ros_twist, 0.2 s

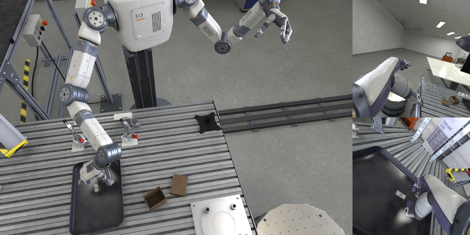R 563 -508 38, -1 -4 -100, -19 -98 4, 15, tips 17 26 107, 17 69 108, 6 43 75, -10 40 66, -22 39 60. L 502 387 450, 41 -78 -47, -89 -23 -39, 96, tips 15 12 123, 21 -106 124, 4 -106 125, -13 -107 122, -28 -104 102. Base. Camera 990 -350 1001, -48 29 -83, 49 87 2

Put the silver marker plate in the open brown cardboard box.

right_twist: {linear: {x: 0.013, y: -0.022, z: -0.078}, angular: {x: 0.00, y: 0.00, z: -0.02}}
right_gripper: {position: 0.015}
right_thumb: {thumb_x: 0.000, thumb_y: 0.000, thumb_z: 0.000}
right_index: {index_x: 0.000, index_y: 0.000, index_z: 0.000}
right_middle: {middle_x: 0.000, middle_y: 0.000, middle_z: 0.000}
right_ring: {ring_x: 0.000, ring_y: 0.000, ring_z: 0.000}
right_little: {little_x: 0.000, little_y: 0.000, little_z: 0.000}
left_twist: {linear: {x: 0.000, y: 0.000, z: 0.000}, angular: {x: 0.00, y: 0.00, z: 0.00}}
left_gripper: {position: 0.096}
left_thumb: {thumb_x: 0.000, thumb_y: 0.000, thumb_z: 0.000}
left_index: {index_x: 0.000, index_y: 0.000, index_z: 0.000}
left_middle: {middle_x: 0.000, middle_y: 0.000, middle_z: 0.000}
left_ring: {ring_x: 0.000, ring_y: 0.000, ring_z: 0.000}
left_little: {little_x: 0.000, little_y: 0.000, little_z: 0.000}
cmd_vel: {linear: {x: 0.000, y: 0.000}, angular: {z: 0.00}}
